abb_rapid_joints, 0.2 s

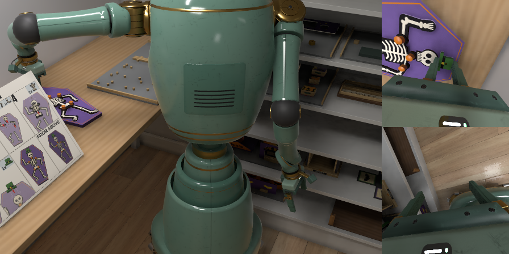R joints -41 -6 14 83 152 33 118, -29 -339 468, 0 -29 -96, -84 52 -16, 110. L joints 90 114 -106 97 112 -74 147, 220 647 813, 0 0 -100, 58 81 0, 31. Torso joints 261. Base. Camera -1276 98 1648, 83 -2 -56, -3 -100 0
T_ROB_R: MoveAbsJ [-41.4,-6.0,14.2,83.2,152.3,33.0,118.0], vmax, fine, tool0;
T_ROB_R: g_MoveTo 110.0;
T_ROB_L: MoveAbsJ [89.6,114.5,-106.4,97.2,112.0,-73.9,146.5], vmax, fine, tool0;
T_ROB_L: g_MoveTo 31.2;
Set_torso [261.0];
Set_base [0.0,0.0,0.0];

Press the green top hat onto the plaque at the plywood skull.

T_ROB_R: MoveAbsJ [-41.3,-6.0,14.2,83.1,152.4,33.0,118.0], vmax, fine, tool0;
T_ROB_L: MoveAbsJ [89.6,114.4,-106.6,97.3,111.8,-73.5,146.7], vmax, fine, tool0;
T_ROB_L: g_MoveTo 45.2;
Set_base [0.1,0.1,0.0];
